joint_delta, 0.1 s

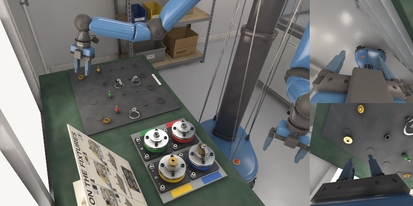R joints 48 37 68 6 -94 -61, 504 -652 93, 21 -7 -98, -23 97 -12, 42. L joints 4 9 105 0 -114 -4, 477 240 46, 0 0 -100, 0 -100 0, 94. Torso joints 725. Base. Camera 1133 81 704, -66 -36 -66, -49 87 2

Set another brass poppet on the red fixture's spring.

R537547404500536551500 L500500499500500500500
